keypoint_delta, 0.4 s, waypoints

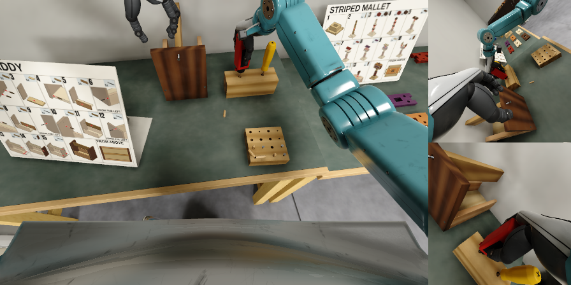R 93 405 537, 0 100 0, -34 0 94, 36, tips 16 21 124, 21 71 125, 4 71 125. L -132 265 427, -3 100 8, -93 0 -36, 47, tips 15 -15 124, 21 -77 125, 4 -78 125. Base. Head 0 62. Camera 1364, 0 88 47, 100 0 0

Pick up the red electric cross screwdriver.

R501468500494500515504500487t503536487i500476492m501487496 L499500500502500499501500501t500500500i500500501m500500500 B500500500
